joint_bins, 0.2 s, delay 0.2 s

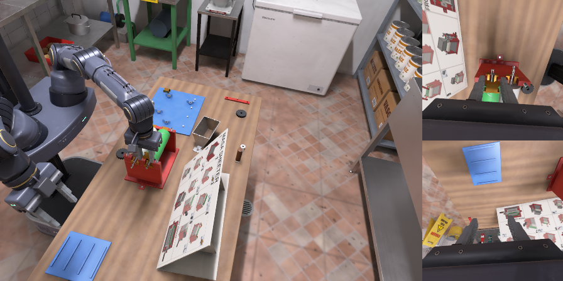R joints -28 23 -70 84 24 56 -46, 508 -441 276, 42 0 -91, 0 100 0, 61. L joints -39 79 -22 21 5 92 125, 584 -140 168, 0 0 -100, -100 -5 0, 31. Torso joints 504. Base. Camera 908 -680 933, -13 67 -73, 96 27 8

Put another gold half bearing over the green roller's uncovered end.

128 128 128 128 128 128 128 141 128 128 128 128 128 128 128 59 128 128 128 128
